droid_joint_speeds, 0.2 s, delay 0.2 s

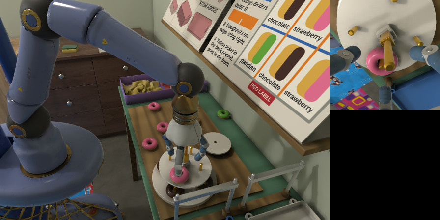R joints 2 21 -6 96 3 63 31, 520 -50 133, 1 0 -100, 77 -63 1, 71, tips 0 -43 147, 38 22 147, -37 22 146. Torso joints 417. Base. Camera 515 -483 619, -8 80 -59, 99 10 0

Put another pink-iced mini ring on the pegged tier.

[-0.36, -0.32, 0.08, 0.57, -0.07, -0.24, 0.57, 0.50, 0.000, 0.000, 0.000, 0.000, 0.000, 0.000, 0.000, 0.000, 0.000, 0.000, 0.000, 0.000, 0.00]
